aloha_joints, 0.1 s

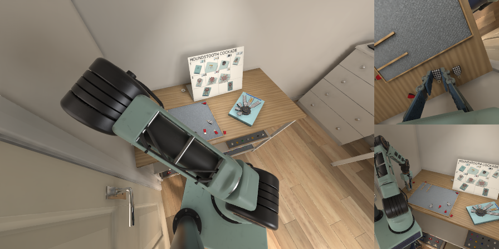R joints -81 52 -25 95 32 40 113, 272 467 49, 0 0 -100, -96 -28 0, 25. Torso joints 430. Base. Camera -14 150 730, 50 11 -86, 22 -98 0
[-1.407, 0.912, -0.436, 1.663, 0.552, 0.691, 1.971, 0.18, 0.430, 0.000, 0.000, 0.000]

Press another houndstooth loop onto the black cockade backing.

[-1.407, 0.895, -0.440, 1.677, 0.548, 0.694, 1.967, 0.00, 0.430, 0.000, 0.000, 0.000]
